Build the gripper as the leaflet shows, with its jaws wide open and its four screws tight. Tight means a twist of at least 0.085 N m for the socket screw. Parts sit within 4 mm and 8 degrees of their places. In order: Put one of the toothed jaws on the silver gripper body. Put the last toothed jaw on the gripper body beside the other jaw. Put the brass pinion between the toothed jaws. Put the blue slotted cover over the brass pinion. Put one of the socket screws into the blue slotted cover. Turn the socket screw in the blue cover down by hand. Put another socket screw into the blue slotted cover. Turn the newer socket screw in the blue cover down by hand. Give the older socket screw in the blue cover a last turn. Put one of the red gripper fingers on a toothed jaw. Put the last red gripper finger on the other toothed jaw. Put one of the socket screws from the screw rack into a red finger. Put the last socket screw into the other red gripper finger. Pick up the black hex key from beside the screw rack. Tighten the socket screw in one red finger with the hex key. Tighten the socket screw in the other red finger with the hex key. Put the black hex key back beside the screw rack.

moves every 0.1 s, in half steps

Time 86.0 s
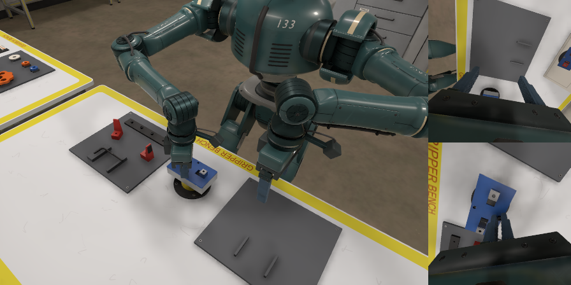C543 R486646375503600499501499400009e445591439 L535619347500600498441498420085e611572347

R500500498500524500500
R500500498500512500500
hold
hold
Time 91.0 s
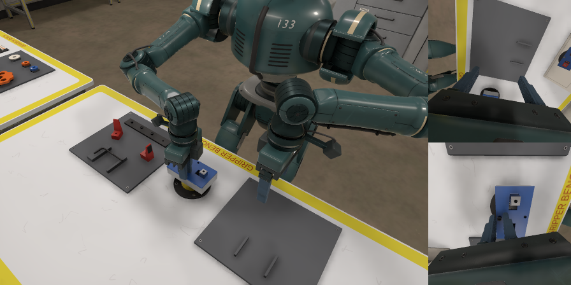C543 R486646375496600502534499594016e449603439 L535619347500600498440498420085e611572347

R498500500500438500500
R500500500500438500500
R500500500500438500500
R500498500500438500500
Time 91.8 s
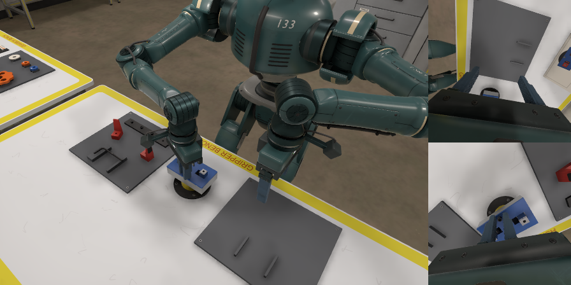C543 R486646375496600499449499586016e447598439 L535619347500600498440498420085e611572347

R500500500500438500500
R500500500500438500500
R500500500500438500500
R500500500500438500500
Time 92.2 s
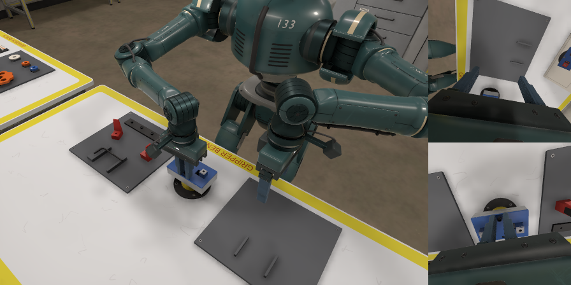C543 R486646375497600497413499549016e446596439 L535619347500600498440498420085e611572347

R500500500500440500500
R500500500500440500500
R502500500500438500500
R502500500500438500500
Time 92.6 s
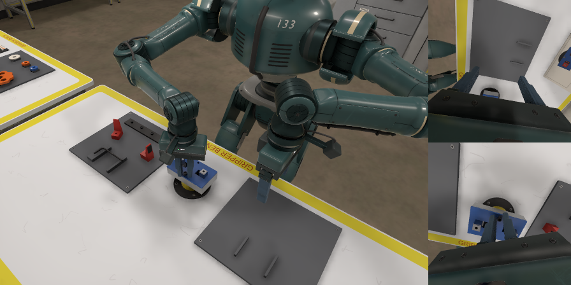C543 R486646375499600496400499505016e446595439 L535619347500600498440498420085e611572347

R500500500500438500500
R500500500500438500500
R500500500500438500500
R502500500500438500500
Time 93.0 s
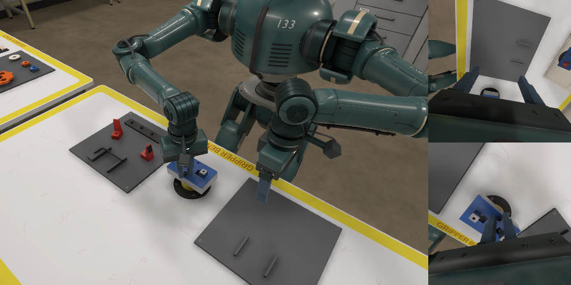C543 R486646375501600496409499460016e446593439 L535619347500600498440498420085e611572347

R500500500500438500500
R500500500500438500500
R500498500500438500500
R500498500500450500500
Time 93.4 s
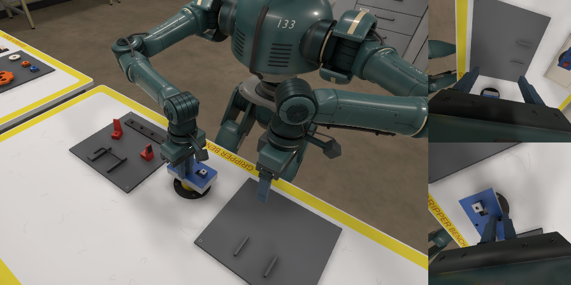C543 R486646375502600496436499424016e445592439 L535619347500600498440498420085e611572347

R500500500500474500500
hold
hold
R500500500
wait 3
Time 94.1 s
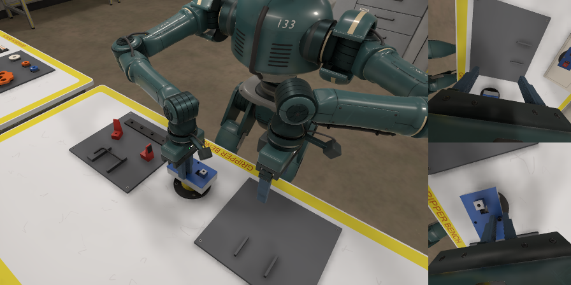C543 R486646375503600497441499419016e445591439 L535619347500600498440498420085e611572347

R498500500500500500496
hold
R500500500500500500497
hold
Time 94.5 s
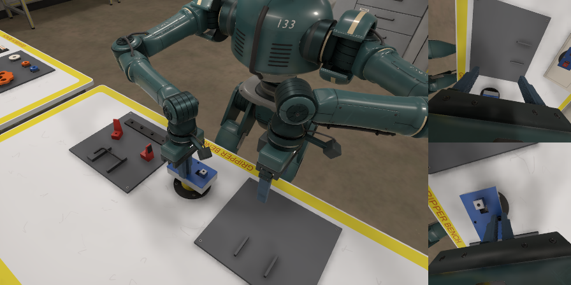C543 R486646376503600497441499419009e445591439 L535619347500600498440498420085e611572347

R500500500500500500497
hold
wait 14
R500500500500514500500
R500500500500546500500
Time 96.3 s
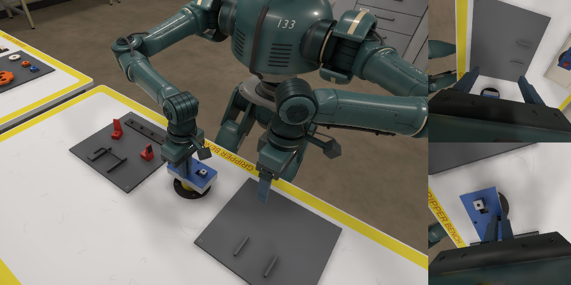C543 R486646376502600497438499422009e445591439 L535619347500600498440498420085e611572347

R500500500500572500500
R500500500500580500500
R500500500500578500500
R500500500500580500500
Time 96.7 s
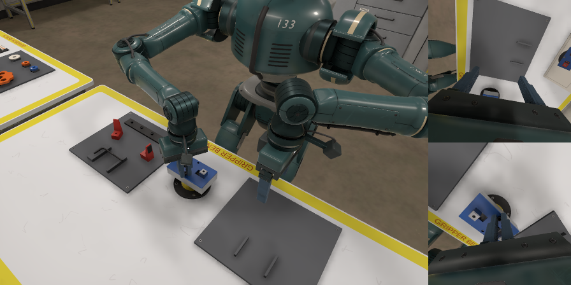C543 R486646376501600496406499466009e445593439 L535619347500600498441498420085e611572347

R500500500500580500500
R502500500500580500500
R502500500500580500500
R500500500500580500500
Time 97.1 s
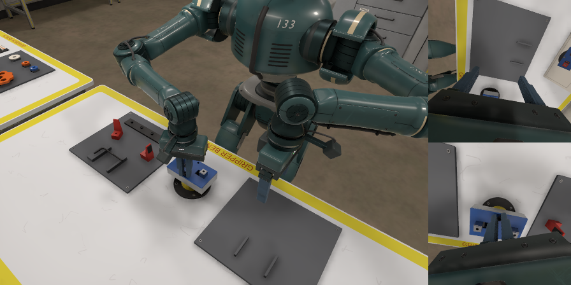C543 R486646376498600496403499526009e446595439 L535619347500600498440498420085e611572347

R500500500500580500500
R500500500500580500500
R500500500500580500500
R500500500500580500500
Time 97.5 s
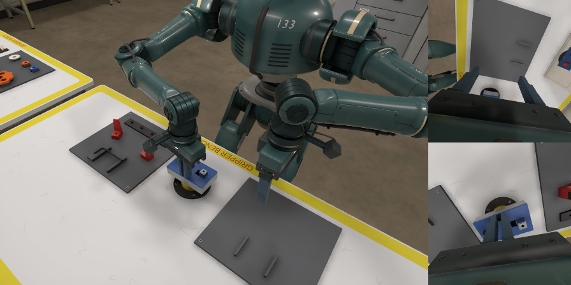C543 R486646376496600498434499576009e447597439 L535619347500600498440498420085e611572347

R500500500500580500500
R500500498500580500500
R500500498500580500500
R500500500500578500500
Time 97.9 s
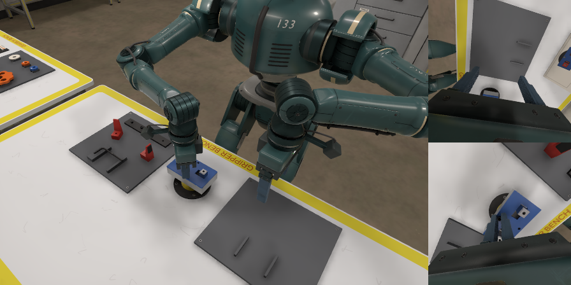C543 R486646375496600500489499599009e447599439 L535619347500600498440498420085e611572347

R500500500500580500500
R500500500500580500500
R500500500500580500500
R500500500500566500500
